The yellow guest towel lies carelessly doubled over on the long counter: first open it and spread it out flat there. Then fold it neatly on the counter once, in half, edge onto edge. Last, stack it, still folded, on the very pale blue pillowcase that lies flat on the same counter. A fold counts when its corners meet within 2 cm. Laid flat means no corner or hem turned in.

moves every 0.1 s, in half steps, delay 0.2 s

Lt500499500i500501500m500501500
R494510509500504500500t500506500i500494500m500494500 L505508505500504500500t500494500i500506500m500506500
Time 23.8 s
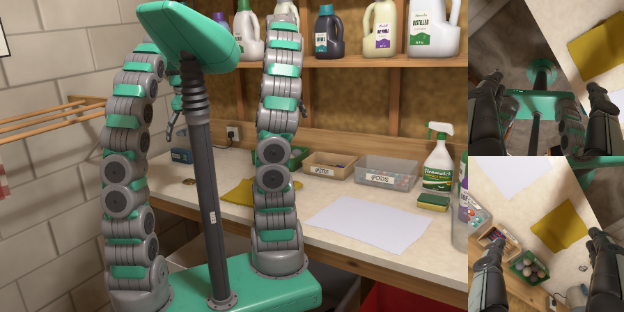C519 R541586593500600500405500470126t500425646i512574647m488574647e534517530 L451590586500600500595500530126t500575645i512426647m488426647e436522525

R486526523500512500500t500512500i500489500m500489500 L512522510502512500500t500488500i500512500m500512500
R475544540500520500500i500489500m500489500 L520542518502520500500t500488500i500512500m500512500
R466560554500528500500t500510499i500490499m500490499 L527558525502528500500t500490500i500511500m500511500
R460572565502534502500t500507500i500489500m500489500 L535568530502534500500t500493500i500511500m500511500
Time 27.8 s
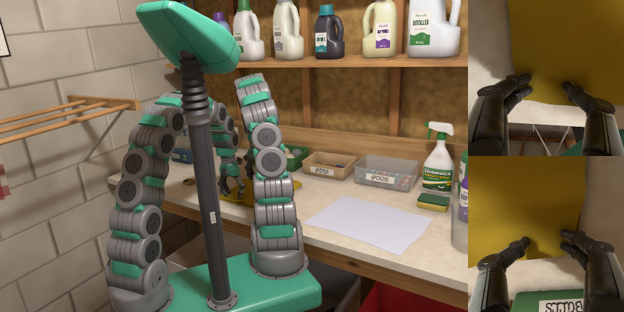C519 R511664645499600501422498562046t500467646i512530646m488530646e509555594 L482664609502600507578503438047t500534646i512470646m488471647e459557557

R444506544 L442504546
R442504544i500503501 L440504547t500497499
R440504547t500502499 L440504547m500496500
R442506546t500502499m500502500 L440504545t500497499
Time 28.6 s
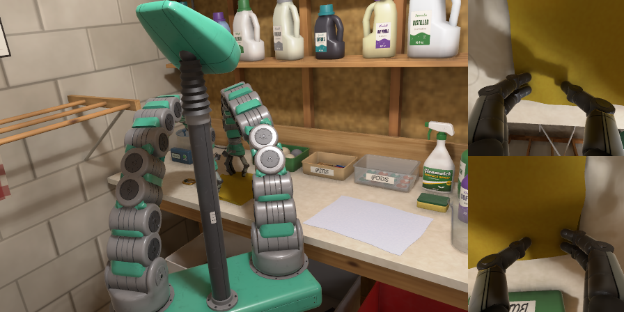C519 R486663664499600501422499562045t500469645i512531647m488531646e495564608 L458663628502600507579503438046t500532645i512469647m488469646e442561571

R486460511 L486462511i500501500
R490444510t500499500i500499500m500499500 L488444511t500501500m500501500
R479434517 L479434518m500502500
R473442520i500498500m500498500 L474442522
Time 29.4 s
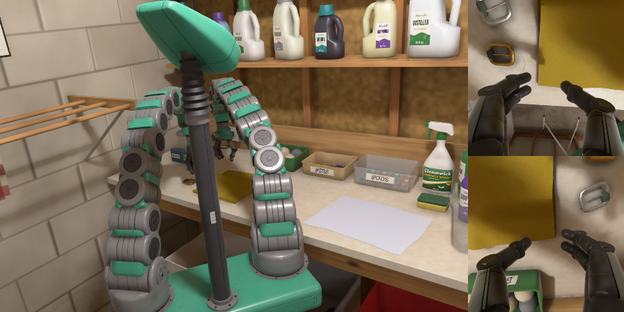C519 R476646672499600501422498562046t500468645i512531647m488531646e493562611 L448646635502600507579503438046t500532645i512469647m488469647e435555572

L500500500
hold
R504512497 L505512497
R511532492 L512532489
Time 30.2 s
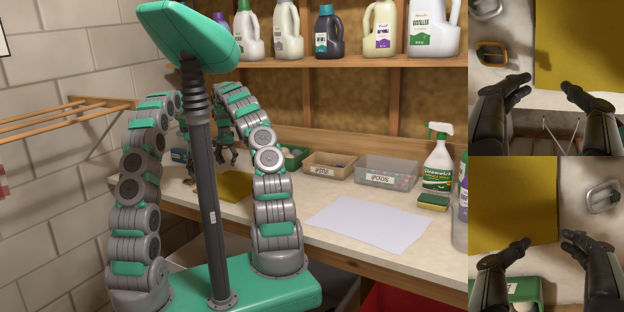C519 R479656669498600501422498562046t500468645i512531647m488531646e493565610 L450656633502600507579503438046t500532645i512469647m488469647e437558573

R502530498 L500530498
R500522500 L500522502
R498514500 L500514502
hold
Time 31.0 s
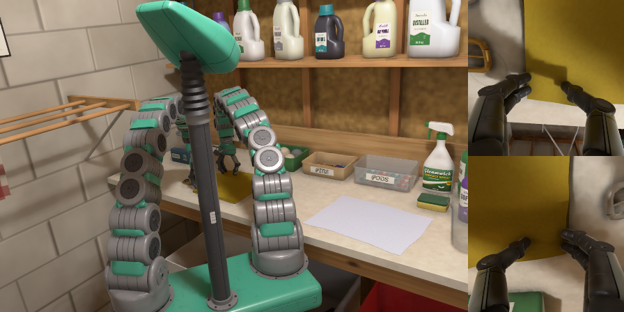C519 R479664669499600501422498562046t500468645i512531647m488531646e492568611 L451664633502600507579503438046t500532645i512469647m488469647e437562574

R500506500 L500506500
Rt500505500 L500508500i500506500m500505500
Rt500505500i500495500m500495500 Lt500495500i500506500m500505500
R498506502t500505500i500495500 L500506500t500495500i500506500m500505500
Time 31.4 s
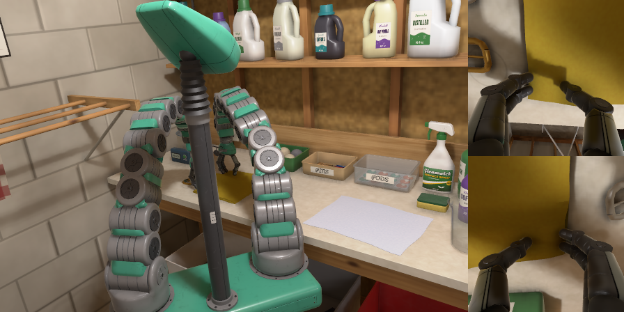C519 R479664669499600501422498562040t500470646i512527647m488527646e492568611 L451664633502600507579503438040t500530646i512474647m488473647e437562574

Rt500506500i500495500m500495500 Lt500495500i500506500m500505500
Rt500503500i500495500m500495500 Lt500499500i500506499m500505500
Rt500501499i500495500 Li500507499m500505500
Ri500495500m500495500 Lm500505500
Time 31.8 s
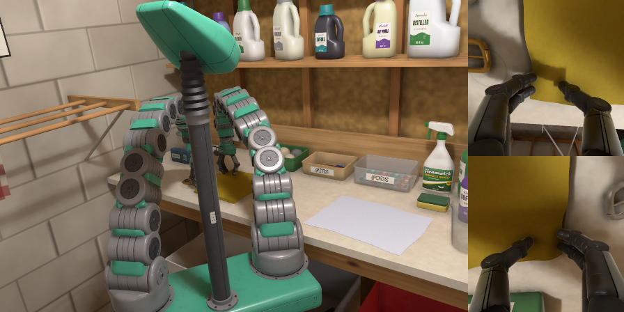C519 R479664669499600501422498562034t500472646i512524647m488524647e492568612 L451664633502600507579503438034t500528646i512478647m488476647e437562574

Ri500494500m500495500 Li500506500m500506500
Rt500501500i500494500m500495500 Li500506500m500506500
Rt500500501i500493499m500494500 Lt500499500m500506500
Ri500493499m500494500 Li500507499m500507499
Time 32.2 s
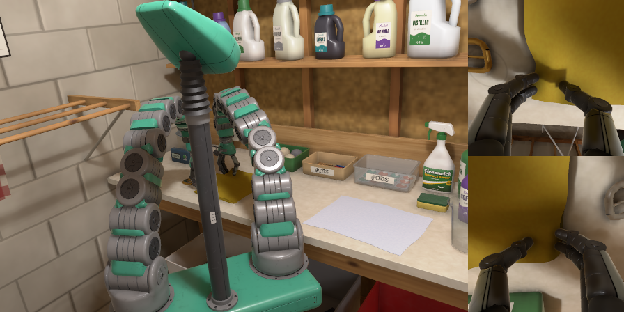C519 R479664669499600501422498562033t500471645i512521647m488521647e492568612 L451664633502600508579503438031t500529646i512482648m488479647e437562574

Ri500493499m500494500 Lt500499500i500508499m500508499
Rt500501499i500493499m500493499 Lm500508499
Ri500494499m500492499 Li500507499m500507499
Ri500494500m500497499 Li500507499m500507499
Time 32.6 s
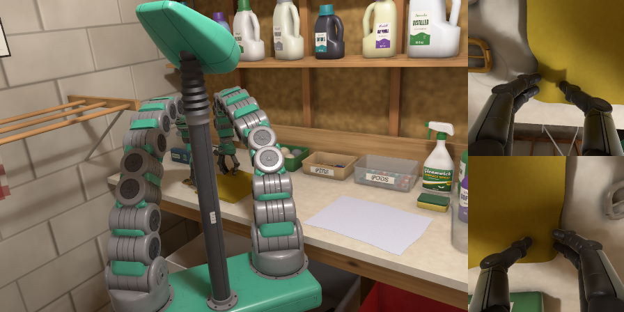C519 R479664669499600501422498562029t500470646i512516647m488518648e492568611 L451664633502600508579503438027t500529646i512486648m488484647e437562574

Rt500501500i500494500 Li500507499m500507499
Rt500500501i500494499 Li500507499m500507499
Ri500495499 Li500507499m500507499
Rt500510498i500491496m500491497 Lt500499500i500508499m500507499
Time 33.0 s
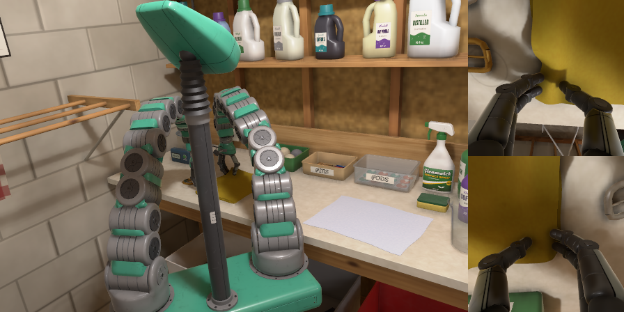C519 R479664669498600501422498562028t500469646i512513648m488516647e492568611 L451664633502600508579503438023t500529646i512490648m488488647e437562574

Rt500523493i500482492m500482493 Li500508499m500507499
Rt500533485i500474486m500474488 Lt500499500i500508499m500507499
R500506500t500532486i500477488 Li500503499m500507499
Ri500479490m500482492 Lt500499500i500502498m500507499
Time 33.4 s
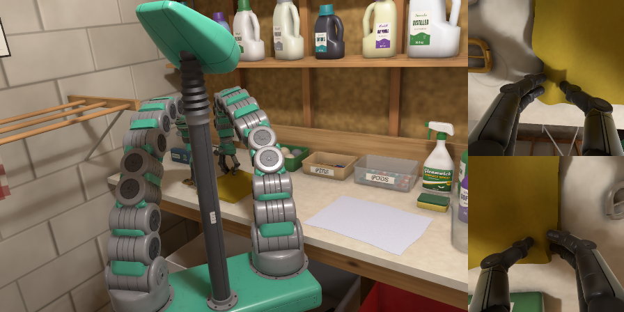C519 R479664669499600501422498562011t500477644i512505644m488506643e492568611 L451663633502600508579503438020t500530646i512494648m488492648e437562574

Ri500484493 Lt500495499i500507497m500506498
Rt500525488 Lt500482494i500517492m500514492
Ri500485493m500486493 Lt500470489i500525487m500522487
Lt500466485i500526484m500524485
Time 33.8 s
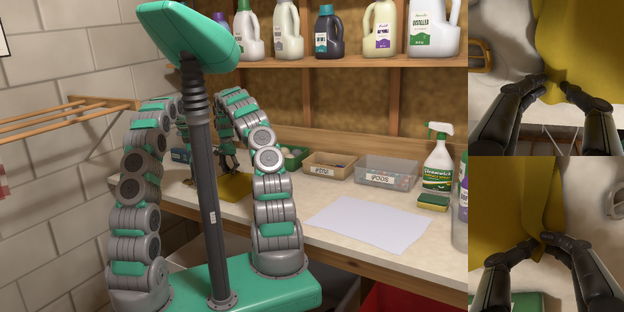C519 R479664669499600501422498562001t500481643i512498641m488501642e492568611 L451664633502600508579503438016t500529645i512497647m488496647e437562574

L500508498t500471487i500522487m500519489
Ri500485493m500486493 Lt500472487
hold
Rt500526488
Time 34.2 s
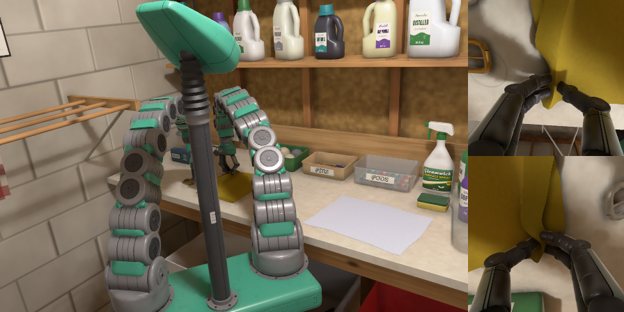C519 R479664669499600501422498562001t500481643i512498641m488500642e492568611 L451664633502600508579503438004t500523644i512502645m488502643e437562574

R502502500t500526487m500486492 L500502498503500495500
R502494500500500498500i500485492 L499496496508502490500
R504482499t500526487i500484492m500485492 L501484494512502487500
R505468497498500498500t500526487 L505468493511500485500
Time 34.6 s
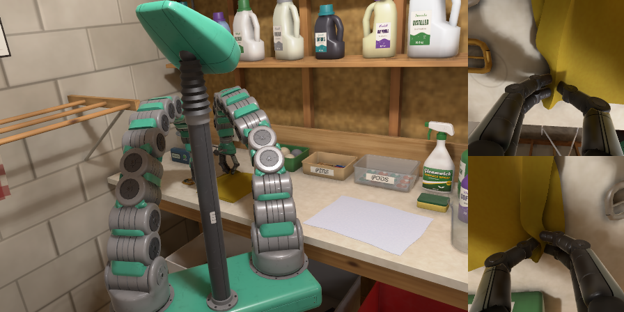C519 R479663668499600501422499562000t500482643i512498642m488499642e492568611 L451663633506599511578502438003t500523644i512503645m488503643e435561572

R516452489 L513452485506500491500m500517490
R526442478i500484492 L524442479
R530446478m500486492 L528446478e508468470
R525458483 L525460481
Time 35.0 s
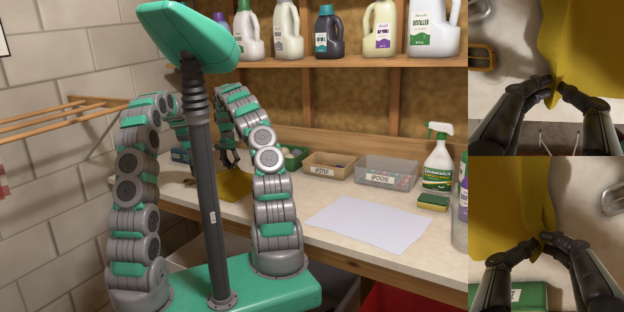C519 R483654666500600500422500562000t500482643i512498642m488499642e494561608 L454653630513598517578500438003t500523644i512503645m488503643e432554565

R515478491t500527486 L514480489
R505492497i500483491 L504494497
hold
hold
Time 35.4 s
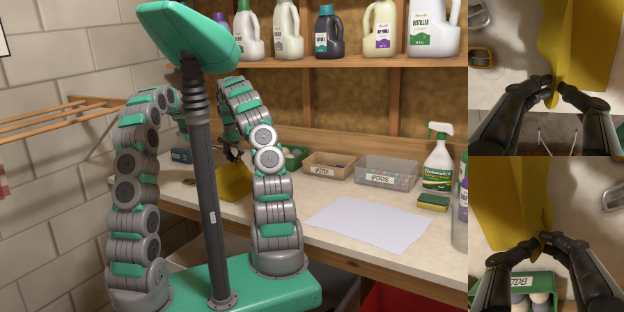C519 R486648663500600500421500562000t500482644i512497642m488498642e496557604 L458648627513598516578500438003t500523644i512503645m488503643e433551562

hold
hold
R486508513 L484508513
R470520524 L468518525
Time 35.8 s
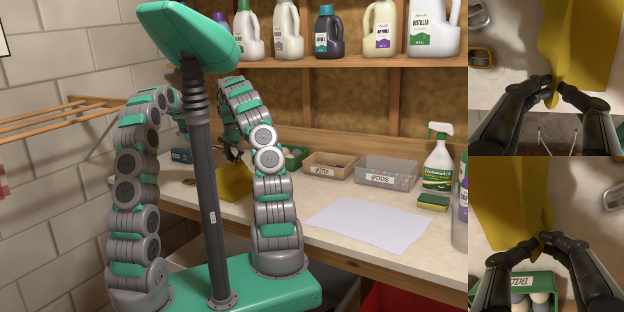C519 R486648663500600500422500562000t500482644i512497642m488498642e496557604 L458648627513598516578500438003t500523644i512503645m488503643e433551562

R461536530 L463532530
R463544528 L465542529
R472542522 L472542522
R482540514 L482538512
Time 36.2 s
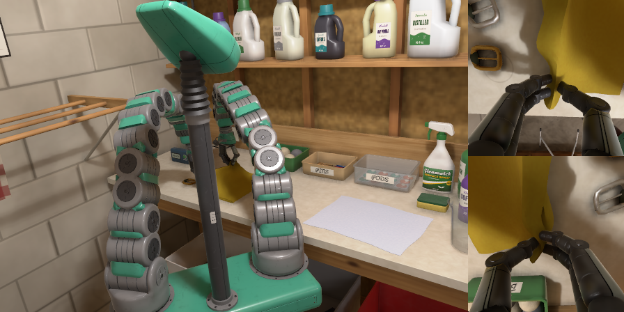C519 R479654669500600499422501562000t500482644i512497642m488498642e492565611 L450655633513598516578500438003t500523644i512503645m488503643e428556568

R491538506m500486492 L491536504
R495534503 L495532503
R496524501 L496520503
hold
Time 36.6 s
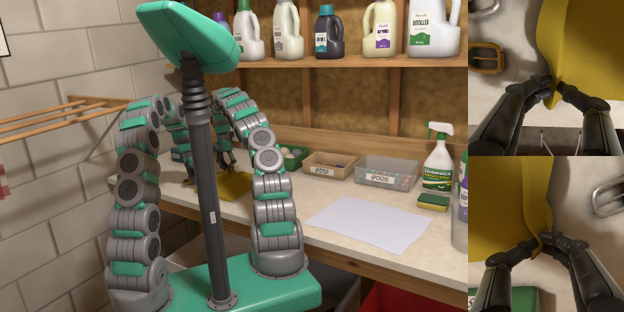C519 R476661672500600500422500562000t500482643i512497642m488498642e491569614 L448662635513598516578500438003t500523644i512503645m488503643e427561572

hold
hold
hold
hold
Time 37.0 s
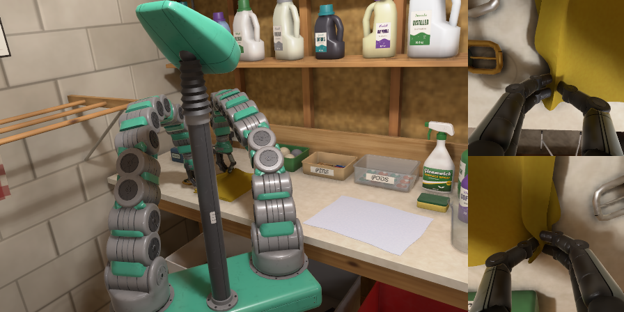C519 R476663671500600499422500562000t500482643i512497642m488498642e490570614 L447663635513598516578500438003t500523644i512503645m488503643e426561572

Rt500526487i500484492 Lm500516491
Rt500519492i500494496m500496497 Lt500479492i500509493m500506496
Rt500506499i500511503m500511503 Lt500490499i500490500m500489502
Rt500498502i500522504m500521505 Lt500497502i500479502m500478504
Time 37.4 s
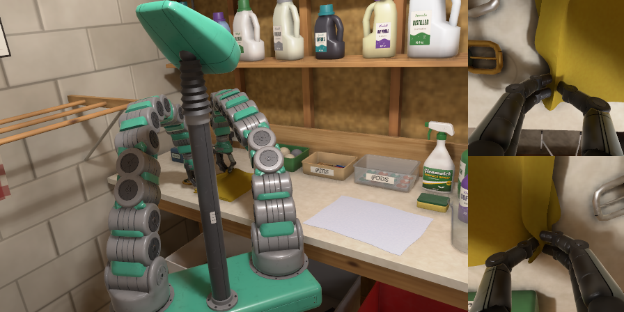C519 R476663671500600499422500562000t500482644i512497642m488498642e490570614 L447663635513598516578500438003t500523644i512503645m488503643e426561572

Rt500496502i500523504m500522504 Lt500499502i500478501m500478503
Rt500493503i500520503m500520503 Li500482501m500481502
Rt500493502i500511501m500508501 Lt500502501i500487499m500491500
Rt500493502i500502500m500501500 Li500497500m500498500
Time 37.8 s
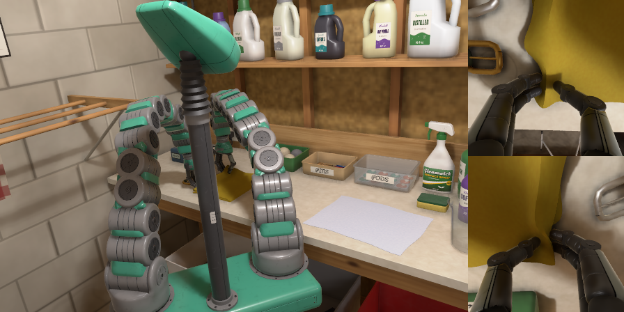C519 R476663671500600499422500562020t500482644i512519646m488519646e490571614 L447663635513598516578500438022t500520645i512481646m488481647e427561572

Ri500498500 Li500502500m500502500
Ri500497500 L500500500t500496499i500504500m500503499
R500496500t500495502 L500498500t500491497i500507498m500507498
R500494502 L500496500t500486495i500509497m500510497
